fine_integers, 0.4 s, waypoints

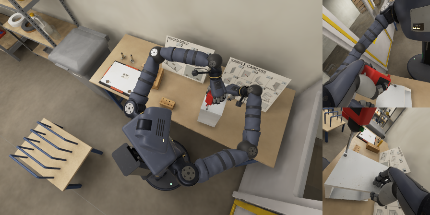R 588 -33 273, 1 3 -100, -14 99 3, 21, tips 15 29 124, 21 65 125, 4 65 125, -13 66 122, -28 68 109. L 442 -13 427, 2 3 -100, 42 91 4, 30, tips 33 -25 123, 17 -74 126, 3 -66 124, -12 -62 121, -28 -83 110. Base. Camera 32 -226 1282, 17 38 -91, 78 -61 -11
58796,-3272,27340,-2249,31256,446,2103,1535,2894,12401,2093,6479,12542,402,6515,12512,-1278,6557,12163,-2783,6752,10915,44227,-1336,42682,6687,30512,538,3010,3326,-2463,12291,1734,-7372,12555,317,-6574,12380,-1203,-6167,12063,-2767,-8268,10982,0,0,0

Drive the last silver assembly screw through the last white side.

59027,-3367,25372,-2143,31324,-37,2890,1548,2880,12404,2217,8004,12759,393,6483,12575,-1281,6572,12168,-2771,6775,10911,44726,-1241,41651,7075,30554,340,1539,2226,-6857,10194,1986,-4266,11547,439,-5638,12035,-1200,-6152,12057,-2746,-8360,10980,-38,0,9
